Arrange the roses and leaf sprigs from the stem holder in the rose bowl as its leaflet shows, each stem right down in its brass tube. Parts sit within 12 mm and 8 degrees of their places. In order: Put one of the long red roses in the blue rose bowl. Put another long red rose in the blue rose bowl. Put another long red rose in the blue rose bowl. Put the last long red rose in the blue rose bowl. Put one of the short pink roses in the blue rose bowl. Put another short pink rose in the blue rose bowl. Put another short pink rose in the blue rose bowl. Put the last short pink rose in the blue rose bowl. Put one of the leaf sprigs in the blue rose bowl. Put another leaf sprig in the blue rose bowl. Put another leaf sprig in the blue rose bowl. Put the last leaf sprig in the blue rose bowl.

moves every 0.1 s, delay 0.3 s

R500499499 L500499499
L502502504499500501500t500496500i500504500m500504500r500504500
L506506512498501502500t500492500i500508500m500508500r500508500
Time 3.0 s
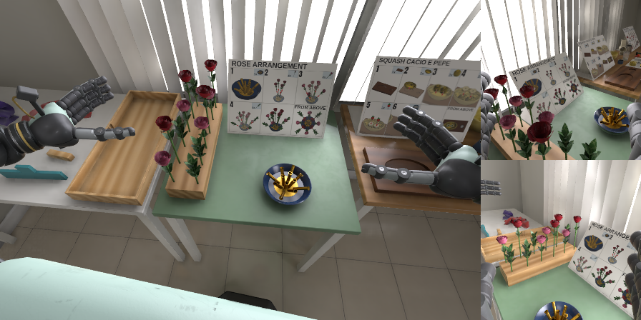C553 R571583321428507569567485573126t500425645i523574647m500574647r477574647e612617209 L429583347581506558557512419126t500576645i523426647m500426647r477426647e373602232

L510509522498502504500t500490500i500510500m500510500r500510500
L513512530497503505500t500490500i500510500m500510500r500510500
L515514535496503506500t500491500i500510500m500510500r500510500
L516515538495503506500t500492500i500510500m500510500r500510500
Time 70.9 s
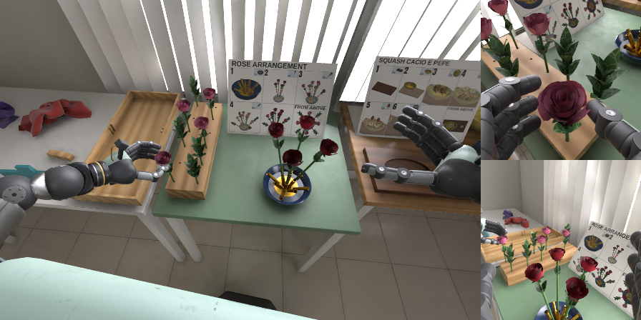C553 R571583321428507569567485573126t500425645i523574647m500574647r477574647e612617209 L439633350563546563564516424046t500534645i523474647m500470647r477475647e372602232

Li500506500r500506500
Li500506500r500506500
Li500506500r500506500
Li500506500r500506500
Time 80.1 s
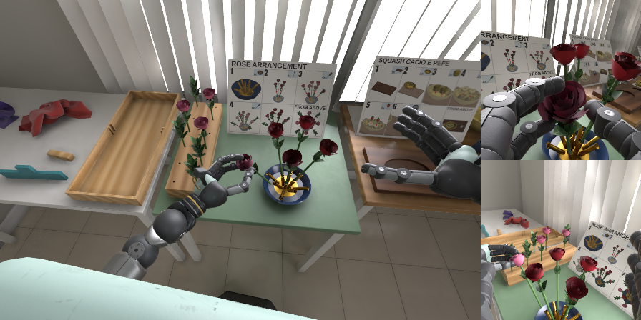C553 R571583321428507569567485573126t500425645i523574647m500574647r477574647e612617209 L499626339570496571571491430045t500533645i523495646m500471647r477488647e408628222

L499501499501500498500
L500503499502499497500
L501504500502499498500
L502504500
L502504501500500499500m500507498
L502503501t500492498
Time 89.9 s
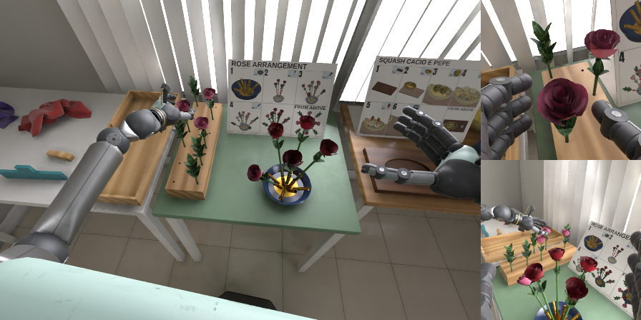C553 R571583320428507569567485573126t500425645i523574647m500574647r477574647e612617209 L446633409523545586593516467056t500539645i523465647m500465647r477465647e399620277

Lt500495500i500506500m500506500r500505500
Lt500495500i500506500m500500499r500505500
Lt500500499i500506500m500500499r500505500
Lt500501500i500506500r500505500
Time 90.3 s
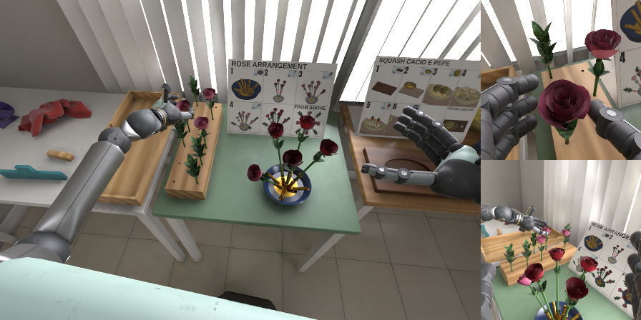C553 R571583320428507569567485573126t500425645i523574647m500574647r477574647e612617209 L446633410523545586593516467047t500534645i523471647m500470647r477470647e399620277

Li500506500m500501500r500505500
Li500506500r500505500
Li500506500r500505500
Li500506500r500505500
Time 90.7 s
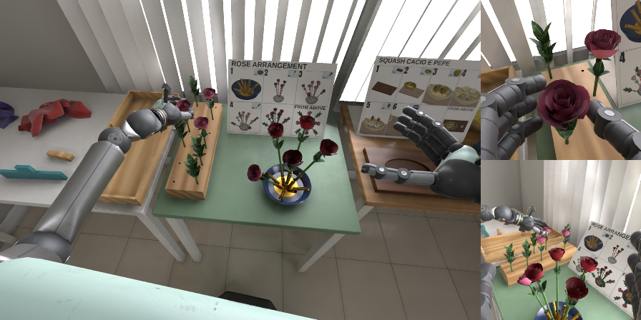C553 R571583320428507569567485573126t500425645i523574647m500574647r477574647e612617209 L446633410523545586593516467047t500533645i523479647m500469647r477477647e399620277

Li500506500r500505500
Li500506500r500505500
Li500502499r500505500
Lr500505500
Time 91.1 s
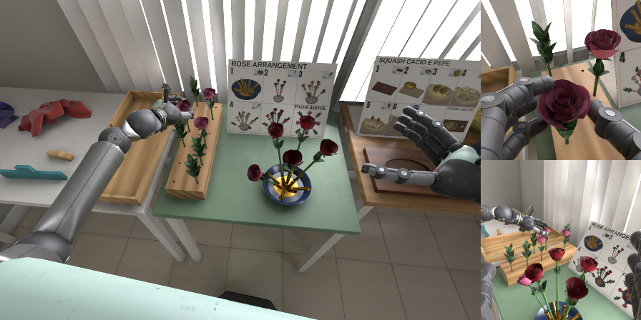C553 R571583320428507569567485573126t500425645i523574647m500574647r477574647e612617209 L446633410523545586593516467047t500534645i523486647m500469647r477482647e399620277

Lt500499500i500502499r500501500
Lt500495499i500504499m500502499r500501499
Lt500492498i500506498m500504499r500502498
hold
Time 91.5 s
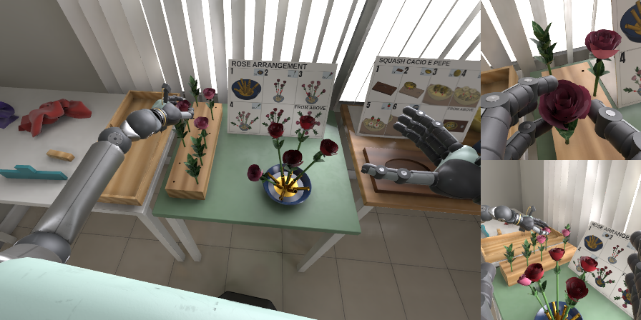C553 R571583320428507569567485573126t500425645i523574647m500574647r477574647e612617209 L446633410523545586593516467047t500534645i523488647m500469647r477487647e399620277

L500499500i500505499
Lt500494499
hold
hold
L500495498
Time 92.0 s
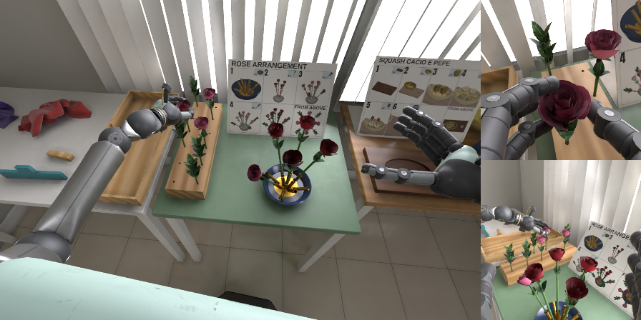C553 R571583320428507569567485573126t500425645i523574647m500574647r477574647e612617209 L446633410523545586593516467045t500532645i523489647m500470646r477487646e399620277

L500490498
L499483499
L499479499
L499475499e497493510
L499474500e497492511
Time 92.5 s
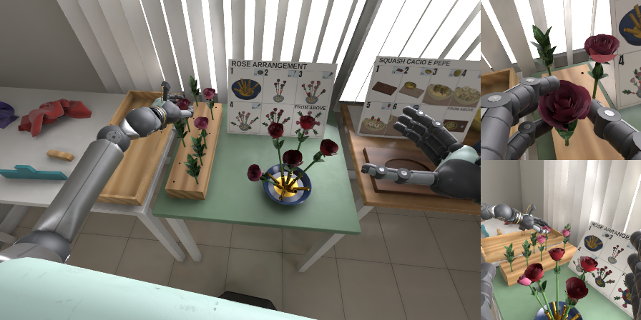C553 R571583320428507569567485573126t500425645i523574647m500574647r477574647e612617209 L446630410523545586593516467045t500532645i523489647m500470646r477487646e398619278

L499473500e499493512
L500474499e500494511
L500479499
L500484499
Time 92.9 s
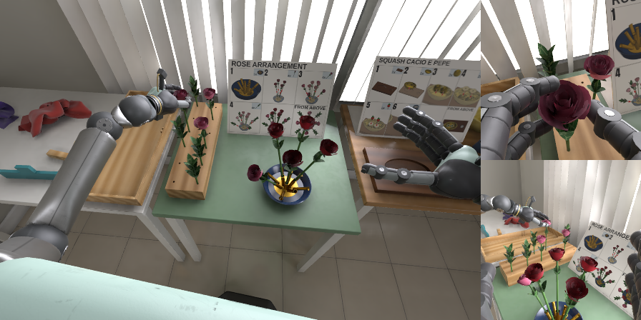C553 R571583320428507569567485573126t500425645i523574647m500574647r477574647e612617209 L446619410523545586593516467045t500532645i523489647m500470646r477487646e397616282

L499491499
hold
hold
L500499499
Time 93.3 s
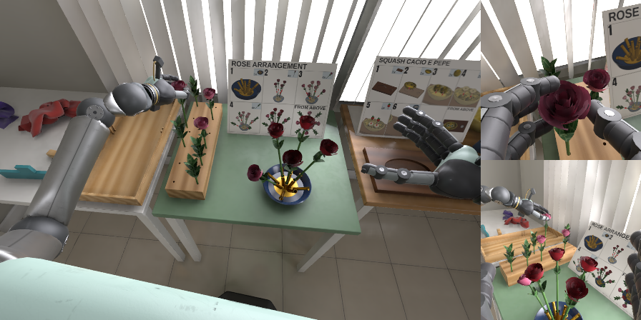C553 R571583320428507569567485573126t500425645i523574647m500574647r477574647e612617209 L446612410523545586593516467045t500532645i523490647m500470646r477487646e397615284

hold
Le491492503
L501499499e482483504
Le479480505
Le481480505
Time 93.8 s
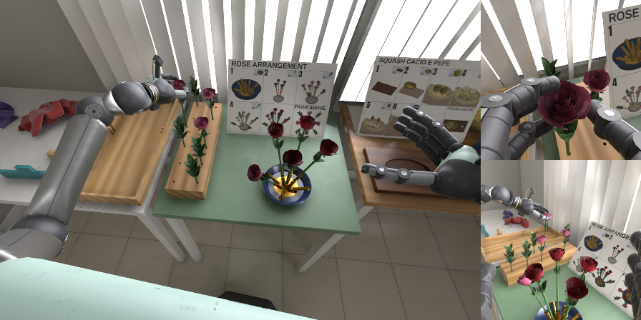C553 R571583320428507569567485573126t500425645i523574647m500574647r477574647e612617209 L446612410523545586593515467045t500532645i523490647m500470646r477487646e396613285

L501499498e484482504
L509495495503501500500e491490501
L519493490506502501500
L529490485508502502500
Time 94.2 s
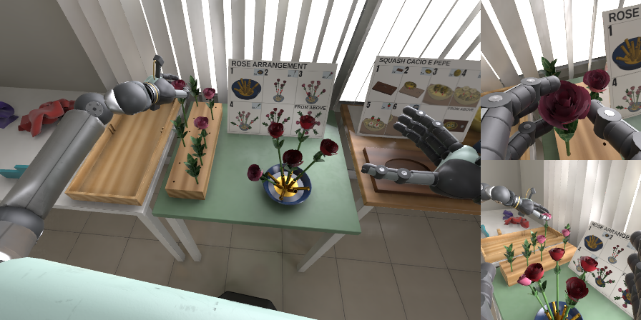C553 R571583320428507569567485573126t500425645i523574647m500574647r477574647e612617209 L446612410523545586593516467045t500532645i523490647m500470646r477487646e387605286

L536487483510503503500
L540486481512503503500e510511496
L543486479512502503500e513512498
L544485478512502503500e517514501
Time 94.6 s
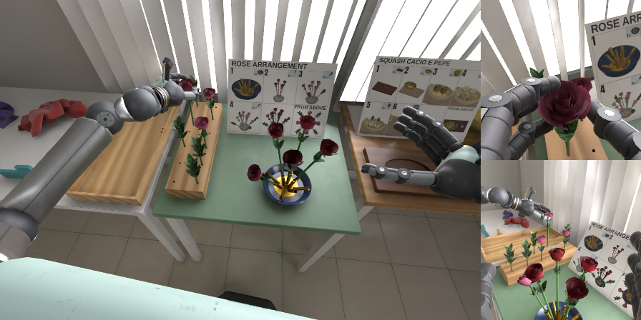C553 R571583320428507569567485573126t500425645i523574647m500574647r477574647e612617209 L458608405525536590591522466045t500532645i523490647m500470646r477487646e388607284

L544484478512502504500t500493498m500505499r500502500e522515504
L543484478511502504500t500492498e527516506
L543484478510502503500i500504498r500503500e531516508
L543484478509502503500t500495499i500502499m500504499r500502500e535515509
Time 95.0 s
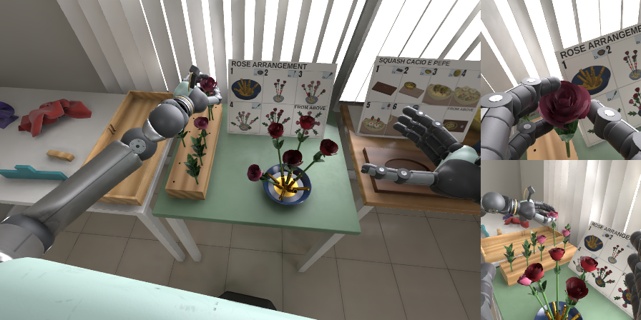C553 R571583320428507569567485573126t500425645i523574647m500574647r477574647e612617209 L475603397527523594589532467045t500532645i523490647m500470646r477487646e393611284

L542483479509501504500e539514509
L542483478508501504500t500494499e542513509
L541483477507502504500t500495499
L540483475506502504500
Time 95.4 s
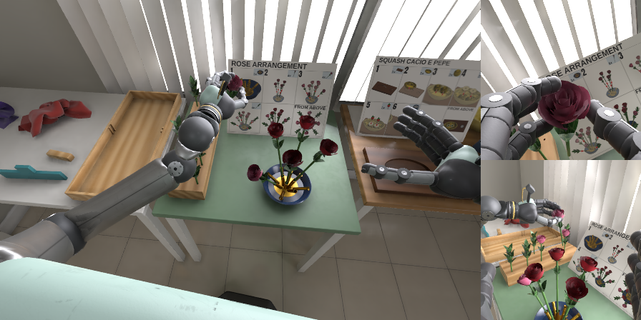C553 R571583320428507569567485573126t500425645i523574647m500574647r477574647e612617209 L494596387529511595586541469044t500532644i523491647m500470646r477487646e405618287

L540484474505502504500
L539486472504503504500e541506502
L538487469503504504500e538504500
L535489466502505505500e537505495
